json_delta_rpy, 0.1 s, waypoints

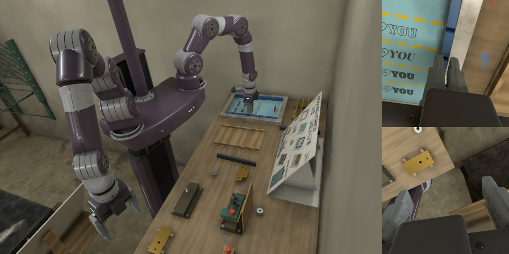R 322 -431 297, 0 0 -100, 0 -100 0, 94. L 163 509 60, 0 0 -100, 29 -96 0, 8. Base. Camera 822 -565 904, -60 55 -59, 75 65 -15

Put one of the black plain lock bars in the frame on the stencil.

{"right": {"position": {"x": -0.5, "y": -1.2, "z": -0.4}, "rotation": {"roll": 0.1, "pitch": -0.1, "yaw": 0.0}}, "left": {"position": {"x": 4.7, "y": -12.0, "z": 12.7}, "rotation": {"roll": 0.3, "pitch": -0.2, "yaw": 0.0}, "grip": 0.08}, "base": {"forward": 0.3, "left": -0.6, "turn_left": 0.0}}
